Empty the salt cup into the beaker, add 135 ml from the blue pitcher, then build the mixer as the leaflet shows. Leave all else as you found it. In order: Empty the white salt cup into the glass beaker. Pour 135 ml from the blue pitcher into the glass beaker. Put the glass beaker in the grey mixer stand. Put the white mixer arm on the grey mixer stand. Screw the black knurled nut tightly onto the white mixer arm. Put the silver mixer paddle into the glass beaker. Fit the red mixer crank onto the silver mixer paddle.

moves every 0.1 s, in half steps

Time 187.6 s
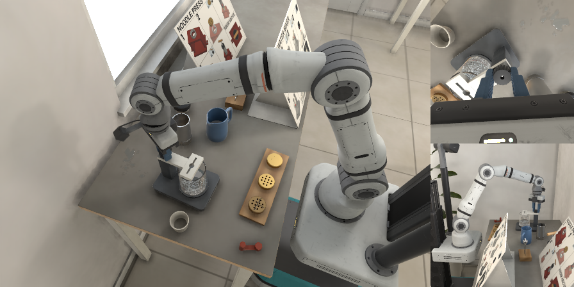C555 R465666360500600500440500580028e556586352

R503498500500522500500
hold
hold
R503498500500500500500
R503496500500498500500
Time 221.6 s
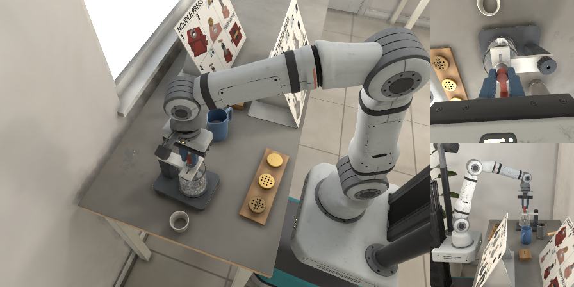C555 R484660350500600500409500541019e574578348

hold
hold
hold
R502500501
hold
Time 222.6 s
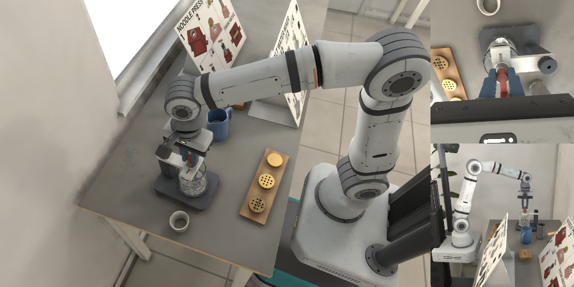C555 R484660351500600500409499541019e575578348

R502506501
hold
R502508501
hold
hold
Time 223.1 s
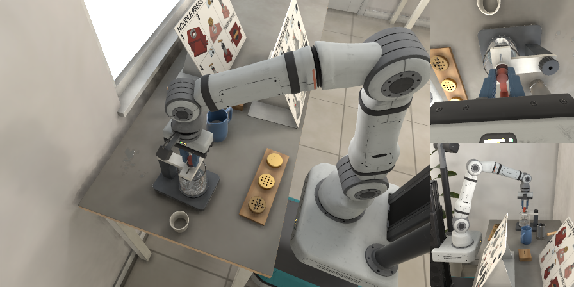C555 R484661351500600500409500541019e574578348

hold
hold
hold
hold
hold
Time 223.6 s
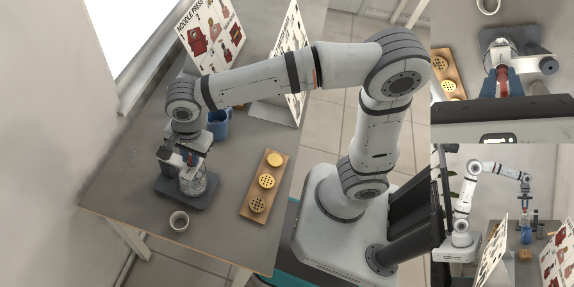C555 R484661351500600500409500541019e574578348

hold
hold
hold
hold
hold
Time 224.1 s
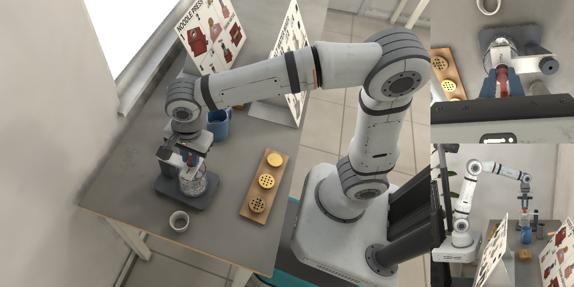C555 R484661351500600500409500541019e574578348

hold
hold
hold
hold
R500502500
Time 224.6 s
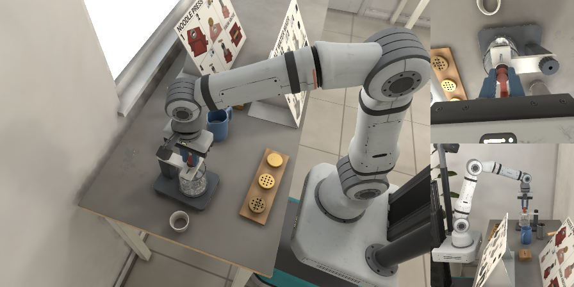C555 R484661351500600500409500541019e574578348

R500504500
R500506500
R500506500
R500506500
R500506500
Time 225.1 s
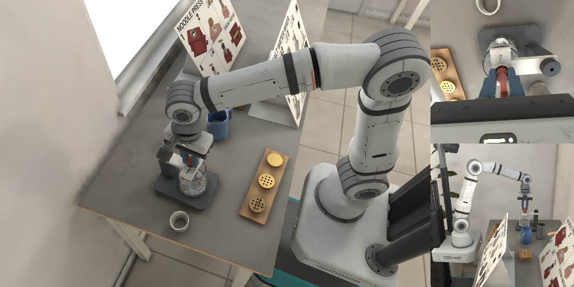C555 R484663351500600500409500541019e574578348

R500504500
R501504498
hold
R500506500
hold
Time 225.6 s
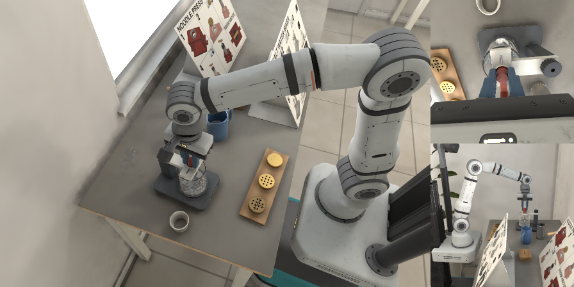C555 R484663351500600500409499541019e574578348

hold
hold
hold
hold
hold
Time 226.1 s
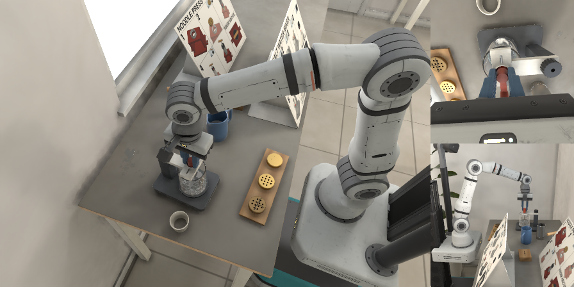C555 R484663351500600500409500541019e574578348

hold
hold
hold
hold
hold
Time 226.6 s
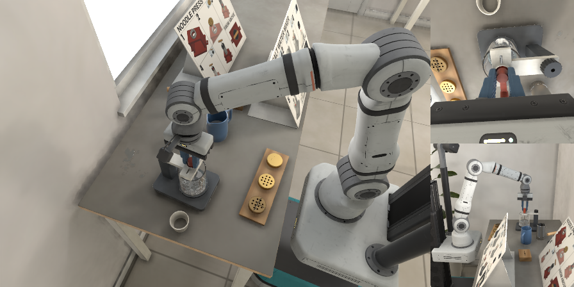C555 R484663351500600500409500541019e574578348

hold
R500506500
R500508500
R500510500
R500512500
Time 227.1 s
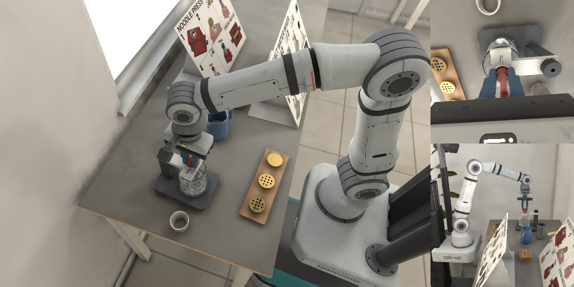C555 R484663351499600500409499541019e574578348

hold
R501512498
hold
hold
hold
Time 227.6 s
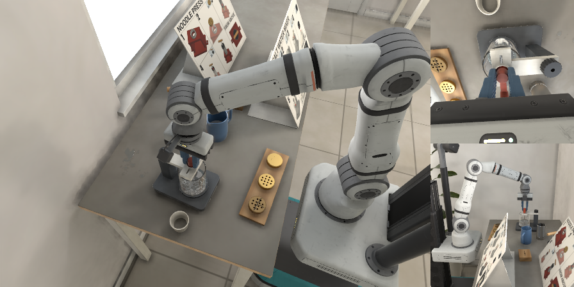C555 R484663351499600501409499541019e574578348

hold
hold
hold
hold
hold
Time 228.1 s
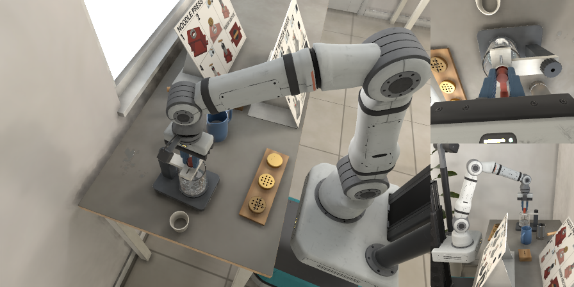C555 R484663351499600500409499541019e574578348

hold
hold
hold
hold
hold
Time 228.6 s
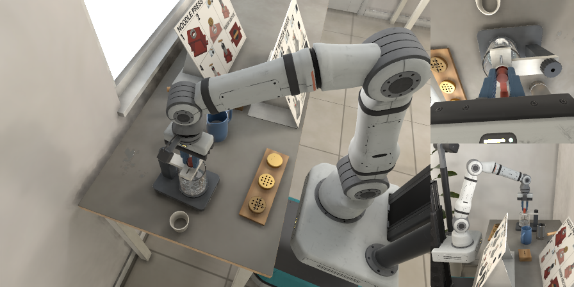C555 R484663351499600501409499541019e574578348

hold
hold
hold
hold
hold
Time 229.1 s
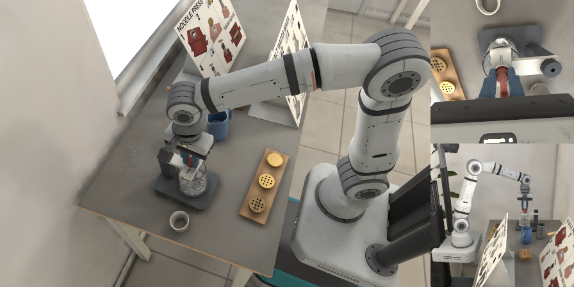C555 R484663351499600501409499541019e574578348

hold
hold
hold
hold
hold
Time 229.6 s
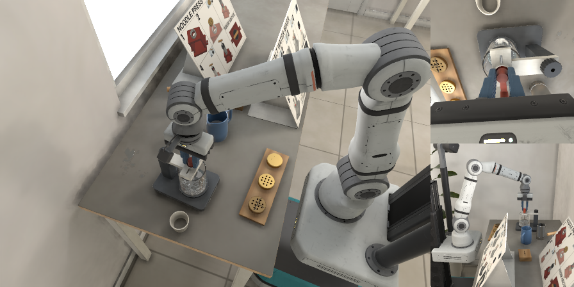C555 R484663351499600501409499541019e574578348

hold
hold
hold
hold
R501508498
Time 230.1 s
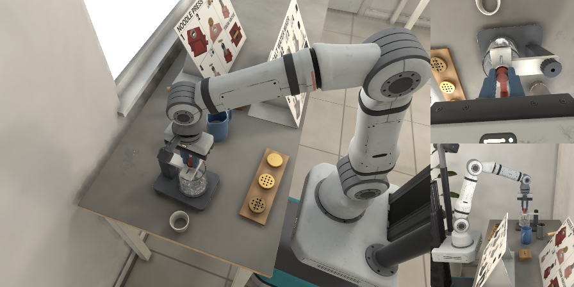C555 R484663351499600501409499541019e574578348

R501504498
R501500498
R500498500
R500496500
R500494500
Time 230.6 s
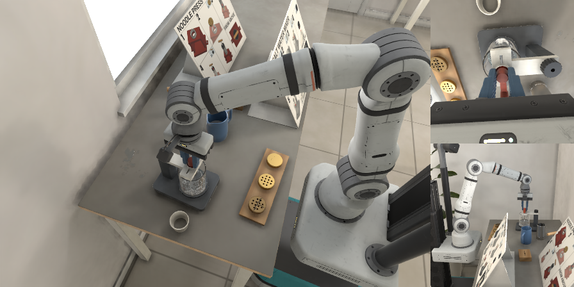C555 R484663351500600500409500541019e574578348

hold
hold
hold
hold
hold
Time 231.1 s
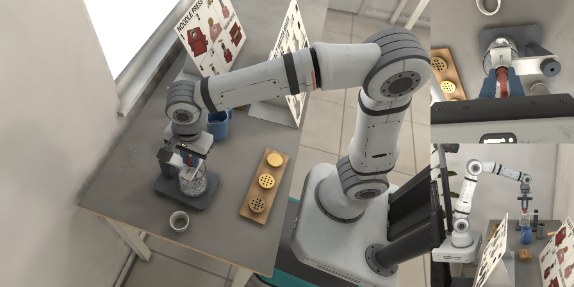C555 R484662350500600500409500541019e574578348

hold
hold
hold
hold
hold
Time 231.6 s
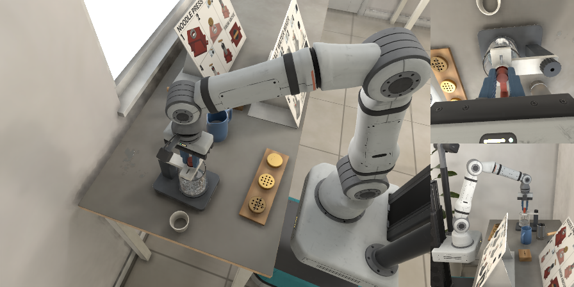C555 R484662350500600500409500541019e574578348

hold
hold
hold
hold
hold
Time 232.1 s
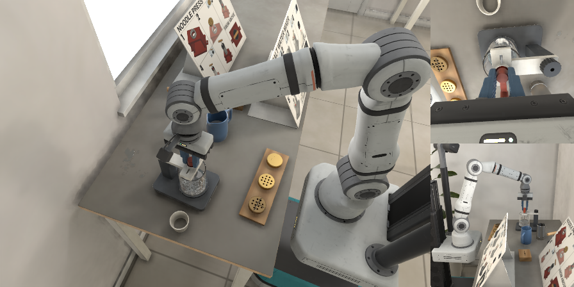C555 R484663350500600500409500541019e574578348

hold
hold
hold
hold
hold
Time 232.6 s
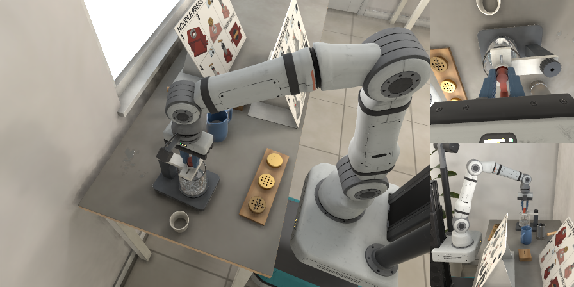C555 R484663350500600500409500541019e574578348

hold
hold
hold
R500502500
R500504500
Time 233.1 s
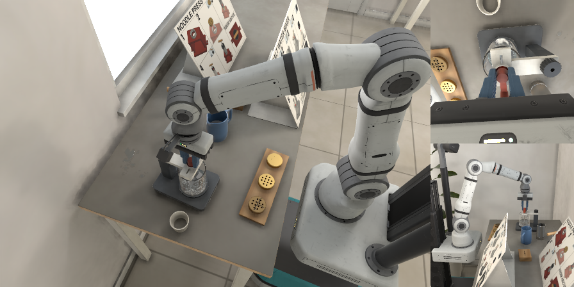C555 R484663350500600500409500541019e574578348

R500504500
R501502498
hold
hold
R500504500
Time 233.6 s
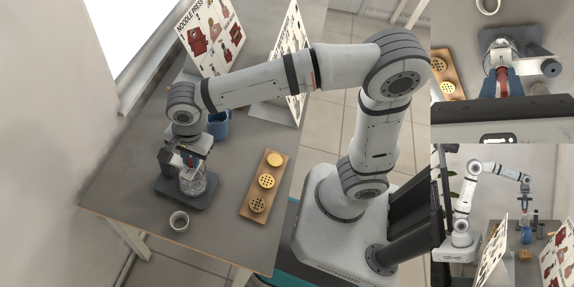C555 R484663350499600500409499541019e574578348

hold
hold
hold
hold
hold
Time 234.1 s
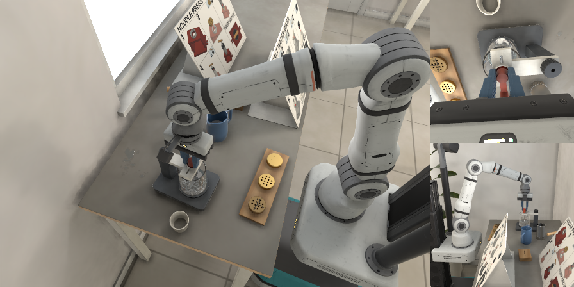C555 R484663350500600500409499541019e574578348

hold
hold
R500502500500500500517
hold
hold
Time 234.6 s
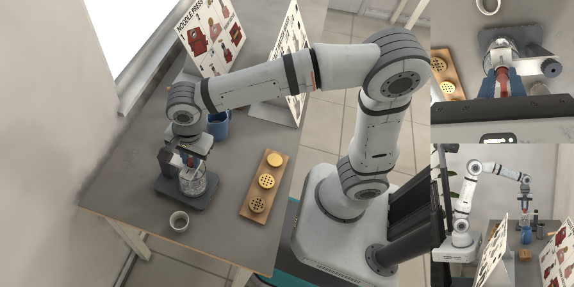C555 R484663350500600500409499541027e574578348

hold
R500498500
hold
hold
hold
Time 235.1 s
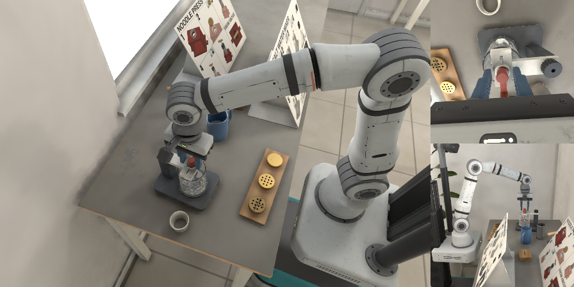C555 R484663350500600500409499541036e574578348

hold
hold
R500498500500500500540
R500488500500500500540
R500474500500500500540
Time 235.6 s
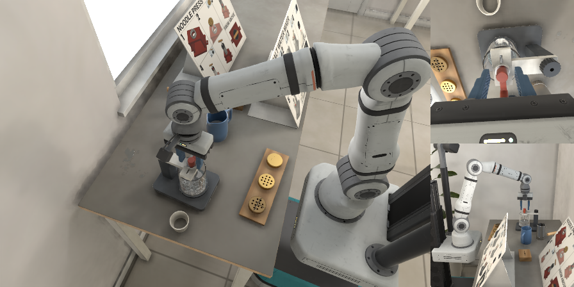C555 R484662350499600500409499541047e574578348

R502454501500500500540
R502442501500500500539
R506438500
R513442498
R525450496
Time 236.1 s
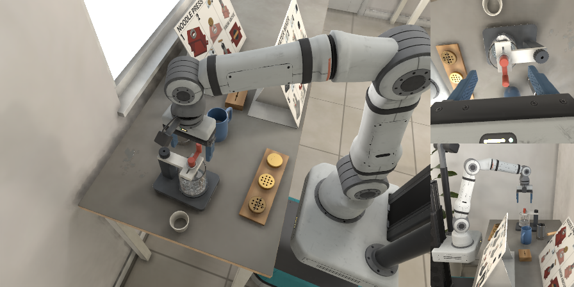C555 R486647350499600500409499541090e578577348

R535456494
R546464493
R552468492
R555468492
R552468492
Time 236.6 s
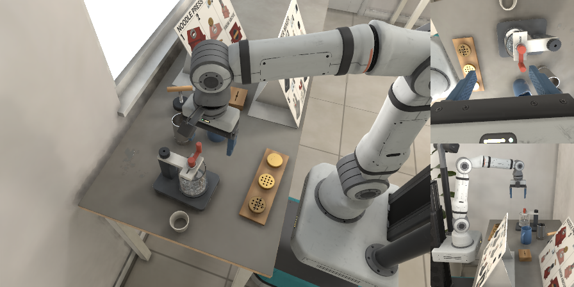C555 R499638348499600500409499541090e591574348

R543474493
R532482494
R515492498
hold
R500500500
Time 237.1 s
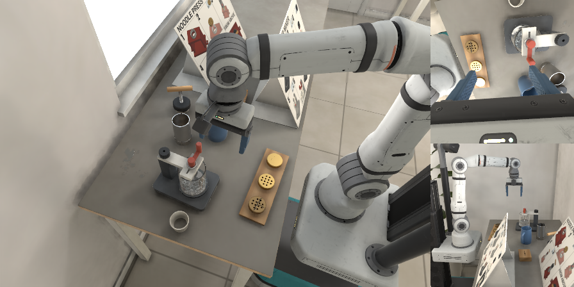C555 R504634347499600500409499541090e598573348

hold
hold
hold
hold
hold
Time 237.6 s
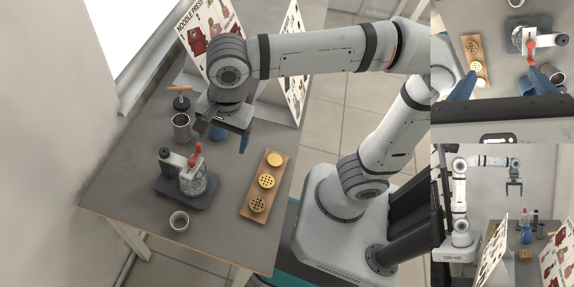C555 R504634347499600500409499541090e598573348

hold
hold
hold
hold
hold
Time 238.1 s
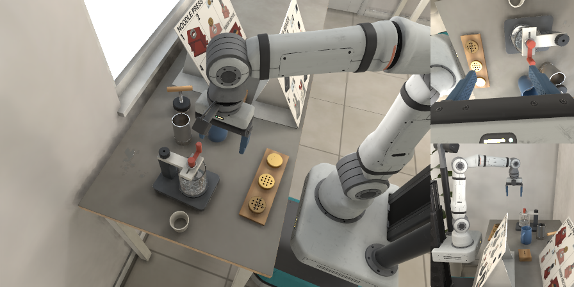C555 R504634347499600500409499541090e598573348

hold
hold
hold
hold
hold
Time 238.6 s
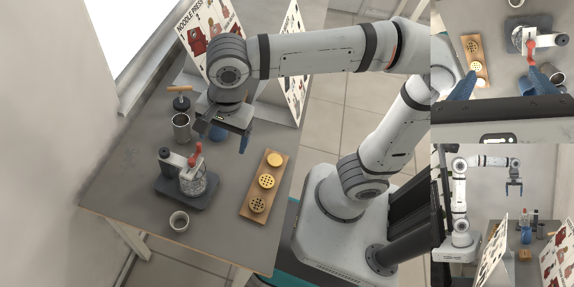C555 R504634347499600500409499541090e598573348

done
